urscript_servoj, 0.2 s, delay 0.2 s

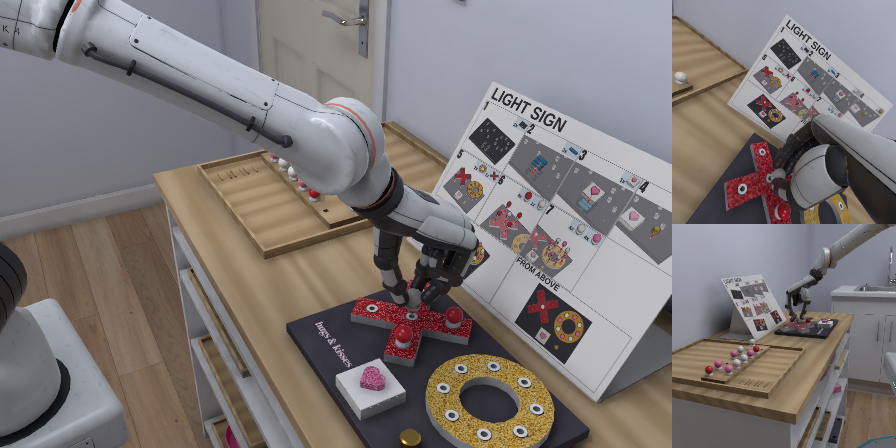R joints 36 4 114 21 36 -57, 556 -259 83, 0 0 -100, 99 -17 0, 12, tips 21 49 176, 34 82 178, 9 83 178, -14 61 79, -31 59 72. Torso joints 386. Base. Camera 51 -742 639, 51 67 -54, 79 -61 0
servoj([0.6210, 0.0721, 1.9952, 0.3668, 0.6334, -0.9942])
rq_move(232)
set_thumb([0.021, 0.049, 0.176])
set_index([0.034, 0.082, 0.178])
set_middle([0.009, 0.083, 0.178])
set_ring([-0.014, 0.061, 0.079])
set_little([-0.031, 0.059, 0.072])
set_torso([0.386])
set_base([0.000, 0.000, 0.0000])

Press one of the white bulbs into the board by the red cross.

servoj([0.6163, 0.0718, 1.9955, 0.3621, 0.6298, -0.9855])
rq_move(255)
set_thumb([0.023, 0.064, 0.172])
set_index([0.032, 0.074, 0.176])
set_middle([0.009, 0.075, 0.175])
